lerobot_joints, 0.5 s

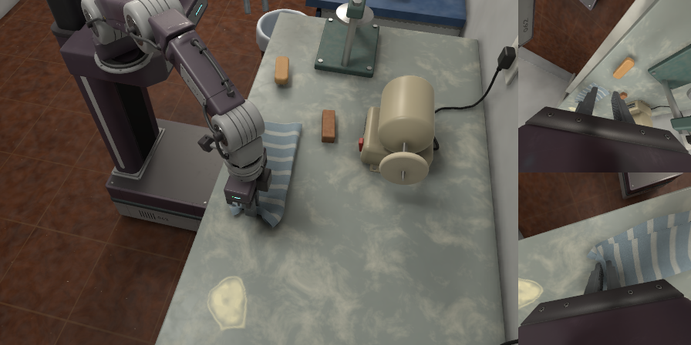R joints 39 58 52 4 69 -38, 468 -499 14, 6 4 -100, 5 100 4, 10. L joints -23 -2 122 37 38 -65, 366 -49 185, 26 -51 -82, 89 45 0, 33. Torso joints 559. Camera 597 -946 772, -14 57 -81, 97 24 0
{"right_j1.pos": 39.4, "right_j2.pos": 57.9, "right_j3.pos": 52.0, "right_j4.pos": 4.2, "right_j5.pos": 69.0, "right_j6.pos": -37.7, "right_grip.pos": 9, "left_j1.pos": -23.2, "left_j2.pos": -2.2, "left_j3.pos": 121.5, "left_j4.pos": 36.9, "left_j5.pos": 38.1, "left_j6.pos": -64.9, "left_grip.pos": 30, "t1.pos": 558.7}

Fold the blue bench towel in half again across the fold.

{"right_j1.pos": 38.8, "right_j2.pos": 57.4, "right_j3.pos": 53.3, "right_j4.pos": 4.6, "right_j5.pos": 68.7, "right_j6.pos": -37.3, "right_grip.pos": 4, "left_j1.pos": -23.2, "left_j2.pos": -2.1, "left_j3.pos": 121.4, "left_j4.pos": 36.8, "left_j5.pos": 38.1, "left_j6.pos": -64.8, "left_grip.pos": 30, "t1.pos": 558.4}
